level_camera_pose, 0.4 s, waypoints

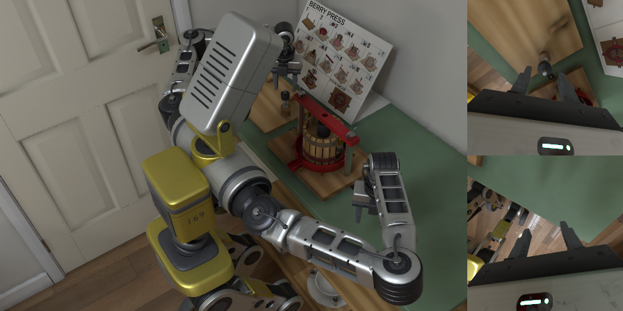R 262 1047 747, 0 100 0, 97 0 -26, 58. L 82 1063 1335, 0 100 -1, 97 -1 -25, 52. Base. Camera 1198, -7 72 69, 100 9 0
R565762437500600500597500474058 L521766584500600499597499475052 B500500500

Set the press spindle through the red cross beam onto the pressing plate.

L520776584
